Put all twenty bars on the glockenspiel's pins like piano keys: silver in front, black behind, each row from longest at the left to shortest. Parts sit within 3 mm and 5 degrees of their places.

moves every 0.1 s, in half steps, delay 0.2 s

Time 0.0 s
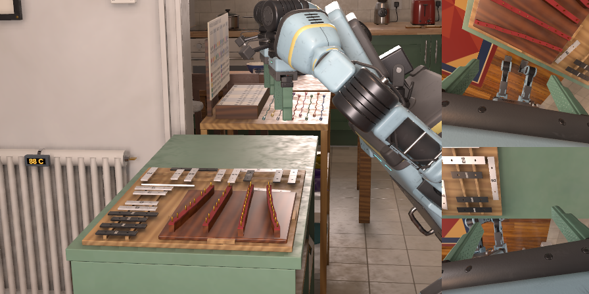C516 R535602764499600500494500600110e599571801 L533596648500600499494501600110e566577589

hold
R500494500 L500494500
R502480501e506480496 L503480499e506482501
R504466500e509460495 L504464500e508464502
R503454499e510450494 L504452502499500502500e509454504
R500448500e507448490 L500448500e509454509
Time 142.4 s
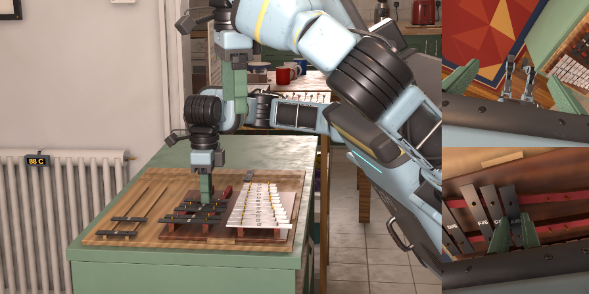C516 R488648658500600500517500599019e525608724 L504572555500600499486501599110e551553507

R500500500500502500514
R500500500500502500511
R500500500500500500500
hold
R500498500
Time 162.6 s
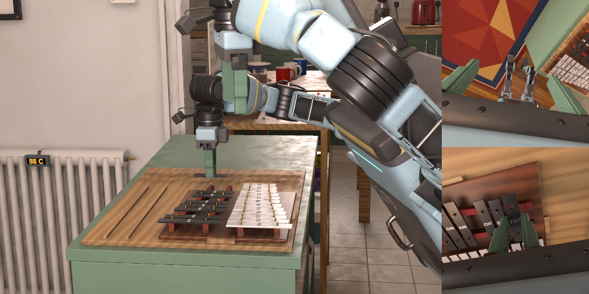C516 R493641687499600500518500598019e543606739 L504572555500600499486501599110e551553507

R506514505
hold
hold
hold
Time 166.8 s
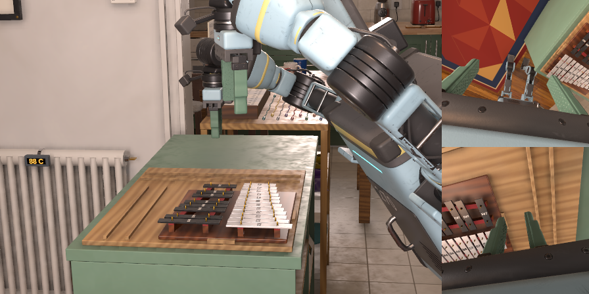C516 R496621713500600500518500598030e556600746 L504572555500600499486501599110e551553507

hold
hold
hold
hold
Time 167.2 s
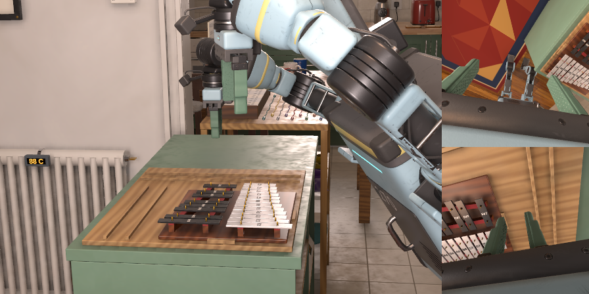C516 R496621713500600500518500598030e556600746 L504572555500600499486501599110e551553507

done
